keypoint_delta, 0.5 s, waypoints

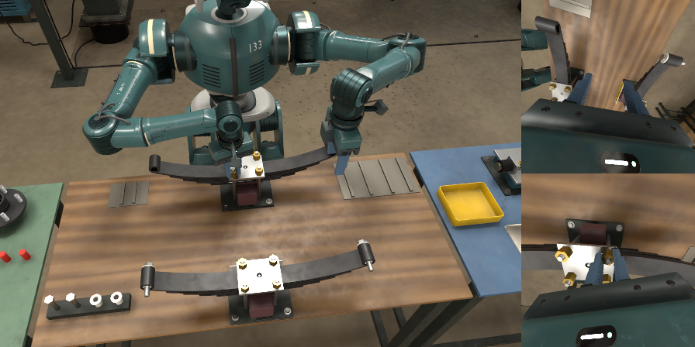R -70 860 717, 0 100 0, -91 0 -41, 18. L 182 692 616, 0 100 0, 14 0 -99, 57. Base. Camera 1004, 1 77 64, 100 -1 0

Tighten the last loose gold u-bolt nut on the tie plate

R499499499480500472519500528 L500500500 B500500500
